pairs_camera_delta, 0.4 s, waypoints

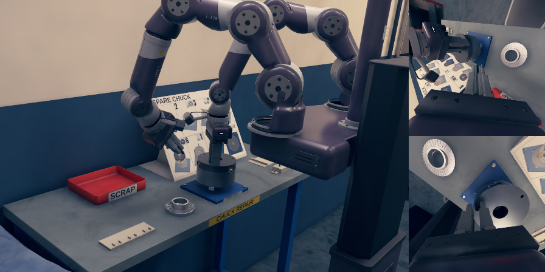R 32 79 1383, -7 95 30, -22 -31 92, 17. L -80 34 1274, 42 54 73, -52 80 -30, 4. Base. Camera 616, 7 -95 -30

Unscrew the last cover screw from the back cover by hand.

R: position x=+0 y=+0 z=+0 rotation rx=+0.3 ry=+0.2 rz=+0.3 grip=-17 | L: position x=+0 y=+0 z=+0 grip=-4
